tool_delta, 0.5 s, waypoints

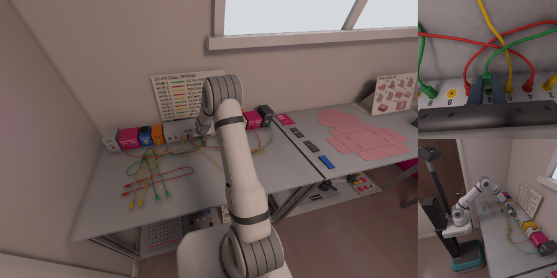R -53 679 710, -11 88 46, -97 0 -23, 14. Base. Camera 727, 0 70 72, 100 0 0

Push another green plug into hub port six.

R490500504499499500486
